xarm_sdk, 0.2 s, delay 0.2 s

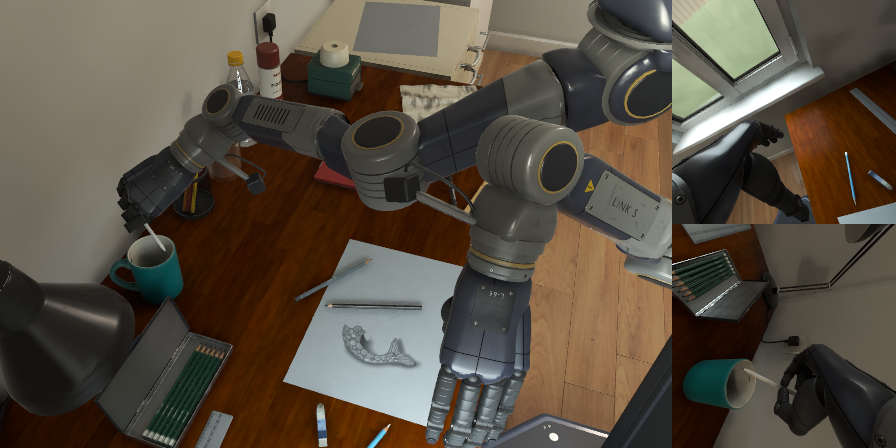R 648 -563 164, 44 -45 -77, 78 62 8, 0, tips 17 37 107, 19 52 109, 7 44 64, -10 42 57, -21 41 52. L 422 -40 303, 2 -16 -99, -60 -79 11, 96, tips 15 12 123, 21 -106 124, 4 -106 125, -13 -107 122, -28 -104 102. Camera 665 220 845, -31 -65 -70, -90 43 0
right.set_servo_cartesian([647.6, -563.0, 164.4, 173.7, 38.9, 124.4])
right.set_gripper_position(0)
right.move_thumb(17.4, 37.1, 106.5)
right.move_index(19.1, 52.2, 108.5)
right.move_middle(6.8, 44.5, 64.2)
right.move_ring(-10.4, 41.9, 57.2)
right.move_little(-21.5, 41.4, 52.1)
left.set_servo_cartesian([422.4, -39.6, 302.6, 173.4, -6.5, -36.2])
left.set_gripper_position(850)
left.move_thumb(15.0, 12.0, 123.1)
left.move_index(21.1, -105.6, 124.2)
left.move_middle(4.0, -106.2, 125.3)
left.move_ring(-12.6, -106.9, 121.5)
left.move_little(-28.2, -104.4, 102.2)

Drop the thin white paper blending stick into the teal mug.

right.set_servo_cartesian([659.1, -575.1, 155.5, 173.1, 40.0, 123.6])
right.move_thumb(17.6, 40.6, 104.7)
right.move_index(19.3, 48.0, 105.5)
right.move_middle(6.7, 44.5, 64.1)
right.move_ring(-10.7, 42.2, 56.9)
right.move_little(-21.0, 41.3, 52.0)
left.set_servo_cartesian([422.1, -39.3, 302.4, 173.4, -6.6, -36.2])
